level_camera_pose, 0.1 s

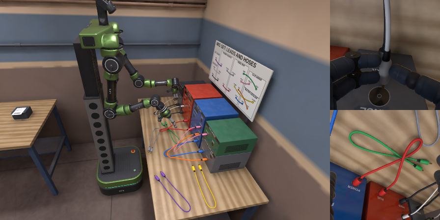R 57 861 1087, 17 95 26, -84 0 54, 126, tips 0 -75 146, 12 74 147, -12 74 147. L 150 946 1596, 16 99 -2, -21 5 98, 9, tips 0 13 128, 12 -13 130, -12 -13 130. Base. Camera 1061, 2 56 83, 100 -4 0
R514715522517595526416500554126t500500500i500500500m500500500 L538736649516599498479505598009t500500500i500500500m500500500 B500500500

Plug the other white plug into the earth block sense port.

L539736649516599498479505598000t500497499i500503499m500502499
